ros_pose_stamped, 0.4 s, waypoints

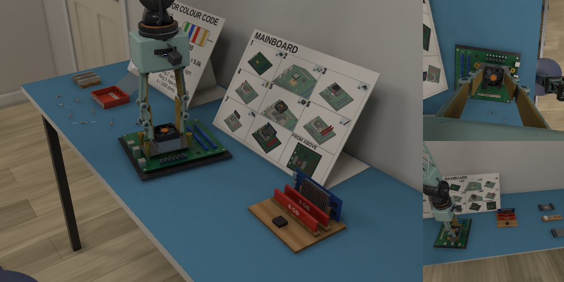R 575 -273 95, 0 0 -100, -98 21 0, 68. Camera 75 -1125 632, 52 68 -51, 79 -61 0
pose: {position: {x: 0.5750, y: -0.2728, z: 0.0955}, orientation: {x: -0.627, y: 0.779, z: 0.001, w: 0.001}}
gripper: {position: 0.0677}

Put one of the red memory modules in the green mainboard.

pose: {position: {x: 0.5752, y: -0.2724, z: 0.0974}, orientation: {x: -0.629, y: 0.777, z: 0.003, w: 0.000}}
gripper: {position: 0.0697}
